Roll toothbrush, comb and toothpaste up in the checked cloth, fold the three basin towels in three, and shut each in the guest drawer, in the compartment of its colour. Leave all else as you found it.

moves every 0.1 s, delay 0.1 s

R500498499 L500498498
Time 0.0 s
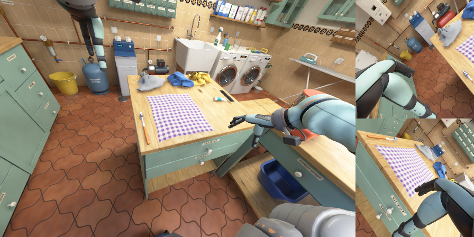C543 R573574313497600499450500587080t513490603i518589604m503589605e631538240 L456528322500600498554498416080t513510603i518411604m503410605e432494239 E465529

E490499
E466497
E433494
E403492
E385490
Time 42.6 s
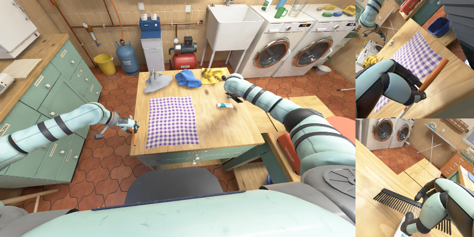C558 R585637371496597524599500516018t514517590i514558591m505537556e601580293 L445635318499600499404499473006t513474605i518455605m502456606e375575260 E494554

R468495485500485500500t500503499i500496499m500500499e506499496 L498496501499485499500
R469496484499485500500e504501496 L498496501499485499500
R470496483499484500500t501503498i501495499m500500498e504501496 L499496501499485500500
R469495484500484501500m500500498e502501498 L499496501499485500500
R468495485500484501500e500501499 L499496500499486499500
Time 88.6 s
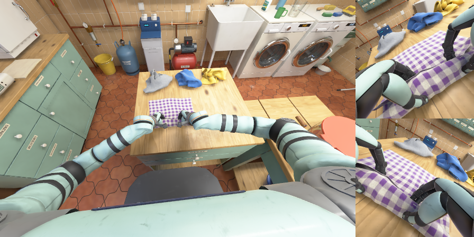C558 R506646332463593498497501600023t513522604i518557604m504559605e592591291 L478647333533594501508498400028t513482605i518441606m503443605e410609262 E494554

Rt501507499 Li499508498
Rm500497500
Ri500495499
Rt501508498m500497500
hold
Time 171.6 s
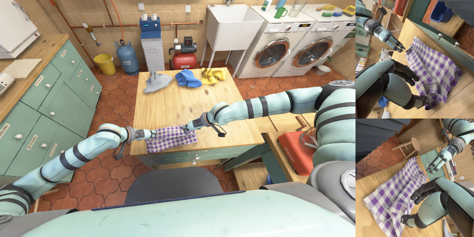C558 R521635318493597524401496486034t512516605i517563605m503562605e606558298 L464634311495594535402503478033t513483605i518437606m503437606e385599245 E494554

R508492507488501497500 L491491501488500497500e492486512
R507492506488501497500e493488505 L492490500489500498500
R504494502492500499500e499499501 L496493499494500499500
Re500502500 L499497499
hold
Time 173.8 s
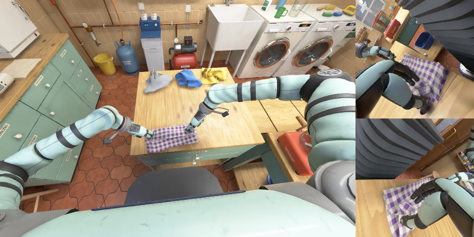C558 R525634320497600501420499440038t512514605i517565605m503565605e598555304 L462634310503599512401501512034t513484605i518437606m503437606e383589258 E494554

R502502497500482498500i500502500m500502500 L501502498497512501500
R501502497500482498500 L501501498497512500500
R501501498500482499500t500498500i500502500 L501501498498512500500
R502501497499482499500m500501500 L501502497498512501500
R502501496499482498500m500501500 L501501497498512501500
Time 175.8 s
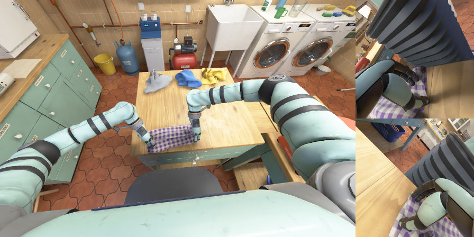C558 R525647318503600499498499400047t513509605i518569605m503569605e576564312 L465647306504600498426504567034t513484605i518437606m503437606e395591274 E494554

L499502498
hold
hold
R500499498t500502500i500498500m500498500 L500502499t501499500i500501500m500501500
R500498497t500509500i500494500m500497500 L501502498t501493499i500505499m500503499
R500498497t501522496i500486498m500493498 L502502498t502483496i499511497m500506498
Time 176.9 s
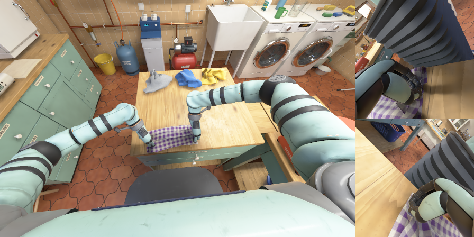C558 R525647316503600499498499400000t515543596i517548601m503553602e577564312 L466648305503600499426503567000t514463599i517452602m504450601e396592273 E494554

R500500496t499481507m500504503 L501498497t501487494i499512496m500503500
R500499497t499494502i501500501m500498501 L502498497t501488495i499512497
R501498497t500504500m500498500 Lt500489496i499511497m500503500
R501498496t501511498i500495499m500497499 L501499498t501487495i499512496m500503500
R500499496t502520493i499489496m500495497 L501499498m500504500
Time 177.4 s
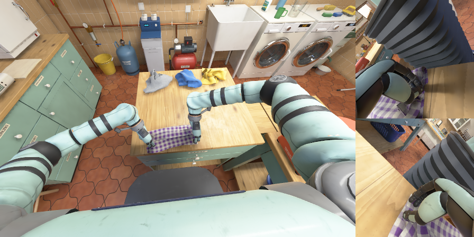C558 R525647314503600499498499400018t513525605i518555605m503555606e577564311 L467648305503600498426504567000t515464601i518452604m504453602e396592273 E494554

R500499497t503526488i499483493m500491496 L501499498t501485493i499514495m500504499
R501499496t504528484i499481491m501489495 L502499498t501483492i499515494m500505499
R501499496t499489504i500505502m500502502 L502500498t502480489i500518492m500506497
R500499496t500490506i500502503m500501504 L502500497t503475486i501521490m500507497
R500499497t500491506i500501502 L502499497t504475485i502522489m500507496
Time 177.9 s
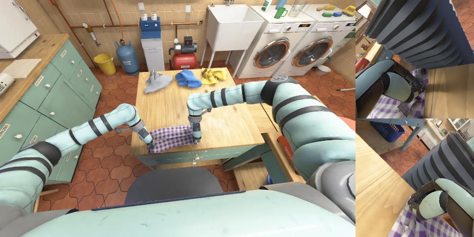C558 R525647313503600499498499400000t513543599i518548603m504547602e578564311 L467648304503600498426504567000t514463601i514452604m504456603e396592273 E494554

R501499498t500498503i500498501m500497501 Lm500507497
Rt500504501i500495500m500494500 Lt503475485i500524488m500505498
R500499499t500505500i500495500m500494500
Rt500507499i500494500m500494500
Rt500505499i500494499m500494499 Lt502476485i498526487m500501500
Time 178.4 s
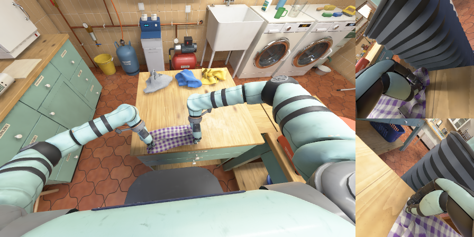C558 R525647312503600499498499400000t513536605i518546606m504545606e578564311 L468647303504600498426504567000t516459601i518451605m504463600e396592273 E494554

Ri500493498m500494499
Rt501511496i499493497m500497498
Rt503526489i498485493m501493496 Li498527486m500501500
Rt506537479i497478488m501490493
Rt507538477i497475486m501488493
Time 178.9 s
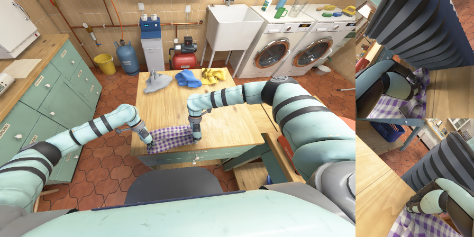C558 R525647312503600499498499400000t512539605i518543605m504540605e578564311 L468647303504600498426504567000t516459601i518451606m504464600e396592273 E494554

R500497499 L500499499t502476484
R500494499t507534478i497478487 L500496499
R500492499m501489493 L500493498
R501491498e500492502 L501490498
R501491498 L501490497
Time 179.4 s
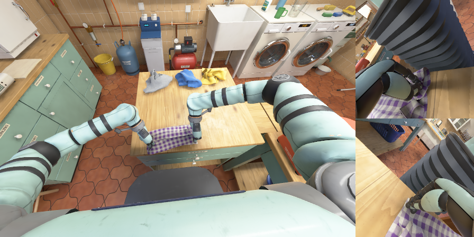C558 R525645312503600499498499400000t512544603i518540605m503539605e579563311 L468646303503600498426504567000t516458601i518451606m504465600e395591273 E494554

R500491497t501493502i500501501m500502501 L500490497
R500492497 L500491498
R501495499t501493501
L500498499
Rt502507497i498492497m500499499
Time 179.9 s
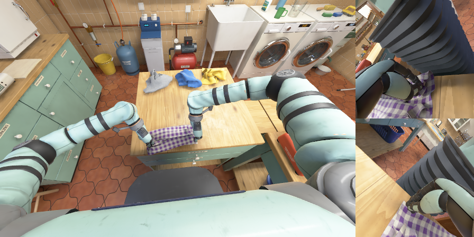C558 R525642311503600499498499400000t512540604i519544606m504540605e579560312 L468642302503600499426503567000t516458601i518451606m504465600e394589274 E494554

Rt502512495i498488495m500497498
Rt503518491i498485493m500495497
Rt503512494i498489495m500497498
Rt503511495i498491496m501497498
hold
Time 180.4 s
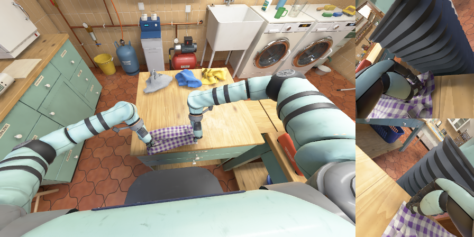C558 R525642311503600499498499400000t511542603i517540605m502540604e579560312 L468642302503600498426504567000t516458601i518451606m504465600e394589273 E494554

Rt505517492i500487494m501495497
Rt505518490i500486493m501494496
Rt505517492i500487494m501494497
Rt504514493i500489495m501495498
Rt505518490i499486493m501494497
Rt504515493i500489495m501495498
hold
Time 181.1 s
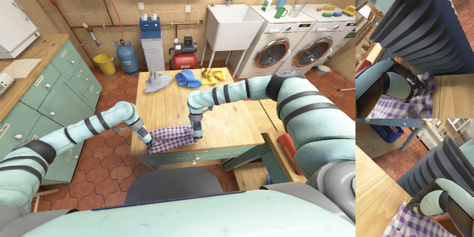C558 R525642311503600499498499400000t511542603i517539605m503540604e579560312 L468642302503600498426504567000t516458601i518451606m504465600e394589273 E494554

hold
Rt503513494i499490496
Rt503512495i500492496m500496498
Rt502506498i499495498m499498499
Rt500496502i499503501m499501501
Rt500494502i499503501m500503501
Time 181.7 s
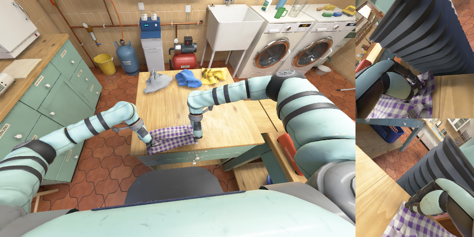C558 R525642311503600499498499400000t512542603i519540605m504540605e579560312 L468642302503600498426504567000t516458601i518451606m504465600e394589273 E494554

R499499500499500500500t501495501i499501500m500502500
R499499502t501490501i500506500m500507500
R499499502499501500500m500503500
R499499501t501490502i500508501m500507501
R499500501499500500500t501492502i500504500m500503501
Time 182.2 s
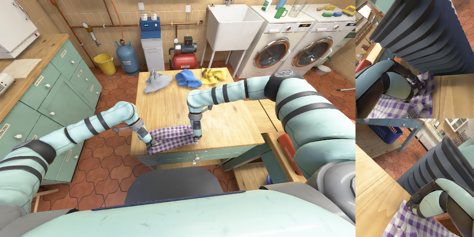C558 R525642312503600497498498400000t512540602i518544605m503543604e579560312 L468642302503600498426504567000t516458601i518451606m504465600e394589273 E494554

R500500501t501490501i499506500m500508501
R500500501t500496500i499502499m500503500
R500500501499500500500t500493500i500506500m500507500
Rt500490500i500509500m500510500
R500504500t500488500i500512500m500512500
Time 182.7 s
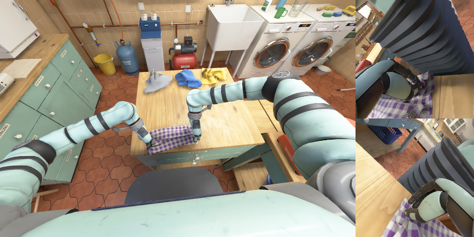C558 R525643313503600496498496400011t512528604i518552605m503551605e577561312 L468642302503600498426504567000t516458601i518451606m504465600e394589273 E494554

R500509500i500509500
R500508500
R500505499
R500504499
R501504499
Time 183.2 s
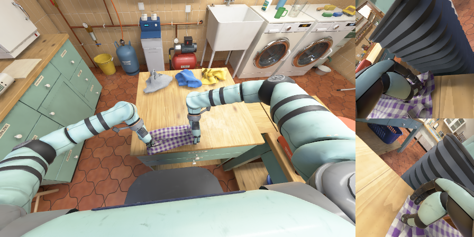C558 R525647314503600496498496400032t512517604i518562605m503562605e576564312 L468642302503600498426504567000t516458601i518451606m504465600e394589273 E494554

R501503499
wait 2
Rt500499501
hold
Rt500500501
R502502498t501509498i500494499m500497499
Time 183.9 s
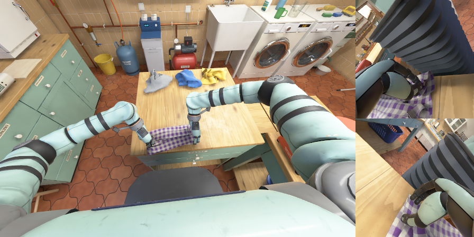C558 R525647314503600497498497400032t513518604i518562605m503562605e576565312 L468642303503600498426504567000t516458601i518451606m504465600e394589274 E494554

R502503497t502520495i499487497m500493498
R501503496t504532488i499479494m500489497
R501502496t504531486i499480493m500488497
R501500496t503521489i500485494m500490497
R501500496t503517491i500485494m500493498
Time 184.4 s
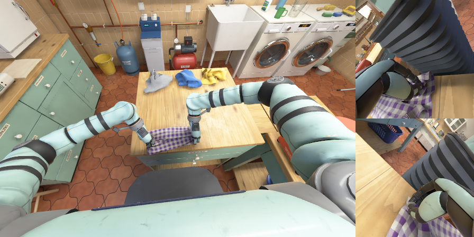C558 R525648313503600496498496400000t514538599i517550602m503551602e576565311 L468642302503600498426504567000t516458601i518451606m504465600e394589273 E494554

R501500496t502517492
Rt502519490i499483493m501493498
R502500497t502520490m501492498
R502500497t503521488i498482492m501491497
R501500497t503522487m500490496
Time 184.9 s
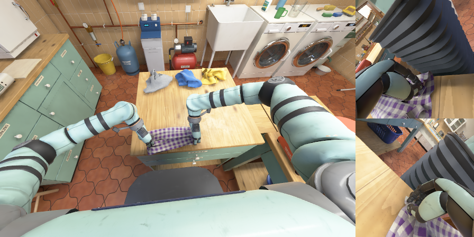C558 R525648311503600496498496400000t514538600i522547603m504550604e577565311 L468642302503600498426504567000t516458601i518451606m504465600e394589274 E494554

R501500497t504523487i496483492m500489496
R501500497i500482492
R501501497
Rt506523487i500481491m500488495
Rt506524486i498481491
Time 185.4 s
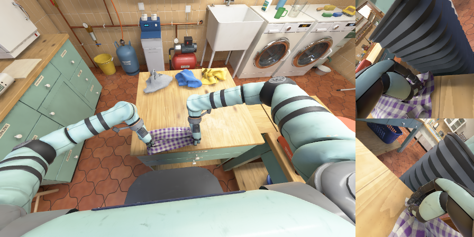C558 R525648311503600496498496400000t512538601i519547604m504550605e578565311 L468642302503600498426504567000t516458601i518451606m504465600e394589274 E494554

hold
Ri499480490
Rt507525485m502488494
Rt507526485
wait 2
Ri499480489
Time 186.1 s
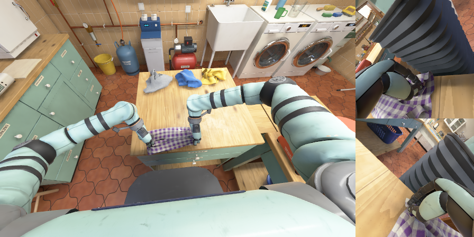C558 R525648311503600495498496400000t510538601i517546604m503549605e578565311 L468642303503600498426504567000t516458601i518451606m504465600e394589274 E494554

Rm501487494
R501499498
R501495497
R501491497
R501489497t508525485
R501489498
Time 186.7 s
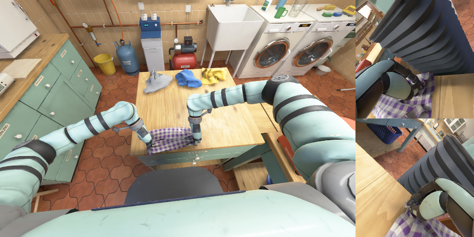C558 R525645310503600496498496400000t509539601i518544603m505550606e578564311 L468642302503600498426504567000t516458601i518451606m504465600e394589273 E494554

R500490498t508525485
R499492498
Ri499482491
hold
Rm499485492
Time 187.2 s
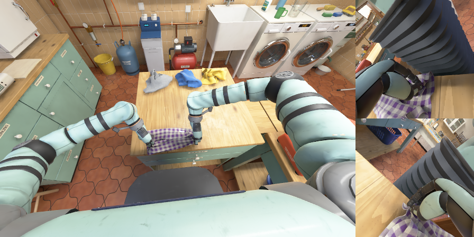C558 R525642309503600496498496400000t508540601i517543603m505550606e579561312 L468642302503600498426504567000t516458601i518451606m504465600e394589273 E494554

Rt509526484i499482490
Rm500484492
hold
hold
hold
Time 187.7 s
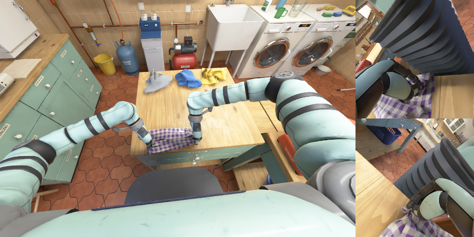C558 R525642309503600496498496400000t507541600i517539602m506551607e579561312 L468642302503600498426504567000t516458601i518451606m504465600e394589273 E494554

Rt510525485
hold
hold
hold
Rt509519487i500497498
Rt508518488m497480490
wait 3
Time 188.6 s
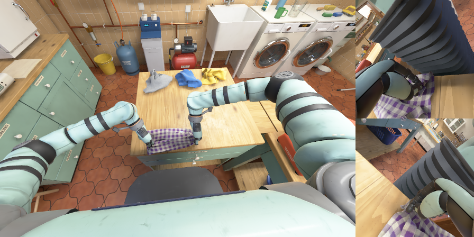C558 R525642309503600496498496400000t508547598i516530597m507553608e579561312 L468642302503600498426504567000t516458601i518451606m504465600e394589273 E494554

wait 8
R500506501t508517490i500498499m498481491 Lt501477486i498526487
R500512503t508515491i500499499 Lt501480488i498525488m500499501
R500508502t506508496i500503502m497484493 Lt501481489i498523489
Rt504494502i501511505m495490495 Lt500482490i498523490
Rt503484506i501517508m495495497 Lt500483491i498522490m500499501
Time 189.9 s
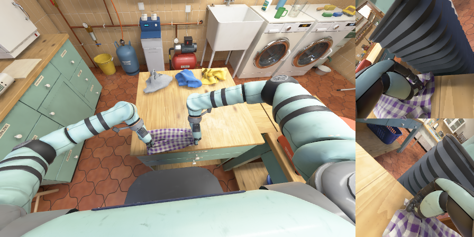C558 R525646310503600495498496400000t509547599i517532598m507554608e578564311 L468642302503600498426504567000t517459601i519451606m504464600e394589273 E494554

R501498499t505482506i501516506 Li497522491
Rt505481506m500496497
Rt506482505i501510503m500498498 Lt500484492i499521491
Rt502491501i500507501m500503499
R500499500t500498500
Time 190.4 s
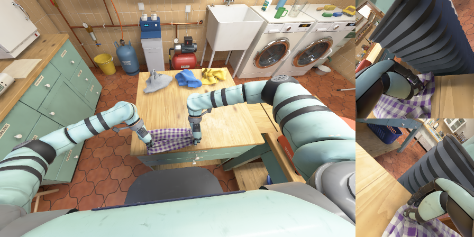C558 R525646310503600496498496400010t514525605i518549605m503549604e578564311 L468642302503600498426504567000t516460602i518451607m504463601e394589273 E494554

Rt499502499m500503501e497498502
Rt499501499i500502500m500503501
Rt499498500i500504500m500504501
R501498498t499497500i500503500
hold
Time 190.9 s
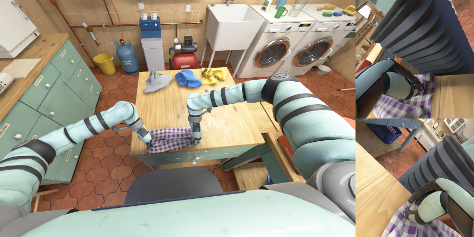C558 R525645310503600496498496400017t513524605i518554605m503554605e578563312 L468642302503600498426504567000t515459602i516451606m504463601e394589273 E494554

R501499499t500498500i500502500m500502500
Rt500496500i500504500m500504500
hold
hold
hold
hold
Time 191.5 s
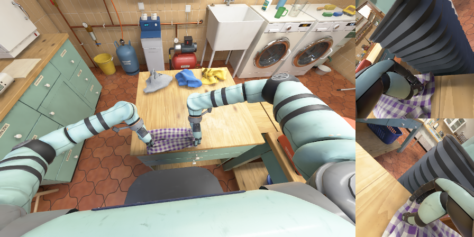C558 R525645310503600496498496400027t513519605i518559605m503559606e578563312 L468642302503600498426504567000t515459602i516451606m504463601e394589273 E494554

Rt500498500i500502500m500501500
Rt500497500i500503500m500503500
Rt500497500
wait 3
R500498499t500499500i500501500m500501500
R501493500501504500500 L500497498
R502488501501507500500 L500496497
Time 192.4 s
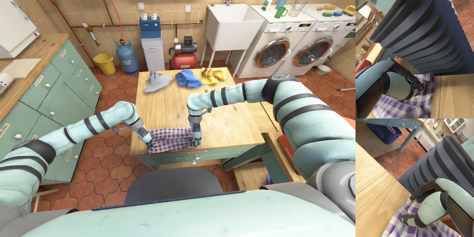C558 R525645310503600496497496400034t512516605i518563605m503563606e578563312 L468642302503600498426504567000t515459602i516451606m504463601e394589273 E494554

R502487501501508500500 L500495497
R501487501501509500500t500499500 L500495497
R501487501501509500500 L500494497
R501489501502509500500 L500495497
R501493501 L500497498
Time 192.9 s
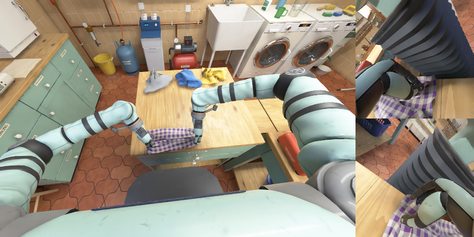C558 R526638311503600498480499402035t512515605i518563605m503563606e583558311 L467639301503600499426503567000t515459602i516451606m504463601e392588273 E494554

hold
hold
hold
hold
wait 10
R502495500500508500500i500501500m500501500 L498495497500497500500
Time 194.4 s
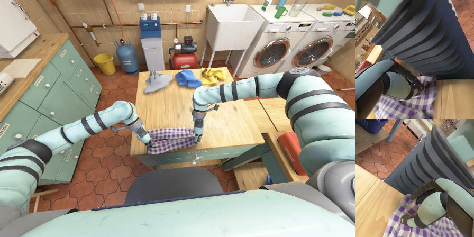C558 R527637312503600499478499403035t512515605i518563605m503563606e585557310 L467639301503600498426504567000t515459602i516451606m504463601e392588273 E494554

R504492501500515500500t500499500 L496492495500494500500
R505492500500517500500 L495490494500493500500
R505492500500517500500t500498500i500501500m500501500 L495490494500494500500
R504492501500517500500i500501500e514492494 L495491494500494500500
R504492501500517501500i500502500m500501500 L495492494500493500500
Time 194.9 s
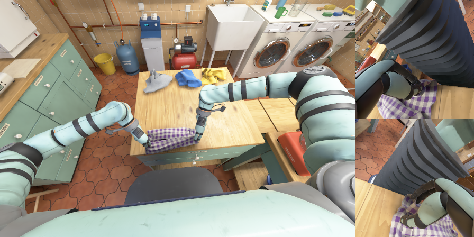C558 R529634312503600498454499411037t512514605i518564605m503564606e592555308 L465636299503600499420503560000t515459602i516451606m504463601e388586270 E494554

R504491501500516501500 L496492494500493500500
R504492500500516500500i500501500m500501499 L496492494500493500500
R504494500500517500500m501500499 L495492494500493500500e492499488
R503496500500517500500 L495492495500492499500
R503496499500517500500 L494492495500492500500
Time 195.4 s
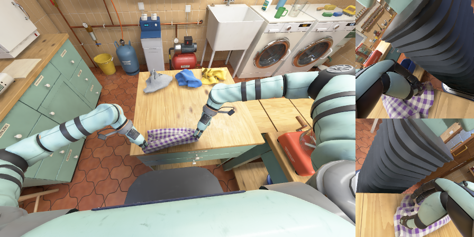C558 R532631313502600497428499430040t512513605i518565605m503568605e600551303 L462632297504600500412503548000t515459602i516451606m504463601e383584264 E494554

R503495500500516500500m500497500 L494492495499492500500
R504495500500516500500 L495492495499492500500
R504496500500517501500e510493492 L495492496500492500500
R503496500500517501500 L495492496500492500500
R502497499500515500500 L495492496500492500500
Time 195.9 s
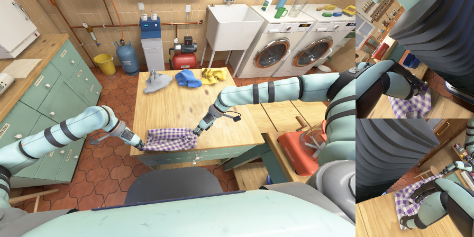C558 R534629312500600497410499457039t512513605i518565605m503565605e607548298 L458628295504600500406504533000t515459602i516451606m504463601e378581258 E494554

R501498499500509500500 L497494497500495500500
R501498499
L500499500
hold
hold
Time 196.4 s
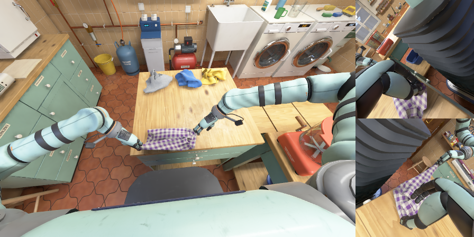C558 R535629312500600497404499471039t512513605i518565605m503565605e609546296 L457626295504600500404504526000t515459602i516451606m504463601e376580256 E494554

R487504495500502500500t501499500i500501500m500501500
R473510491500505500500t501498500m500502500
R469510491500506500500
R469509491500505500500i500502500m500502500e471500520
R469510491501505500500t500499500e467498521
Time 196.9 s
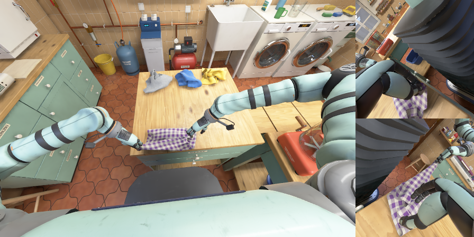C558 R526633310500600496403499477042t513512605i518566605m503567605e602548302 L457626295504600500404504526000t515459602i516451606m504463601e376580256 E494554

R471511492501505500500e467501518
R483511494e478505511
R495512497
R501513498
R502512499
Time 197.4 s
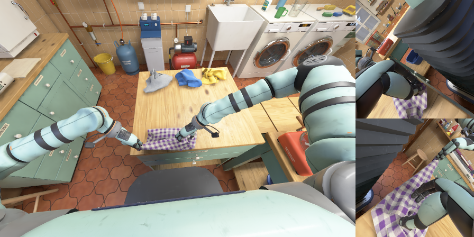C558 R515639306500600497402499483044t513511605i518568605m503568605e590549310 L457626294504600500404504526000t515459602i516451606m504463601e376579255 E494554

R502510499
R501507498
R501505498
R501505498
R501503498
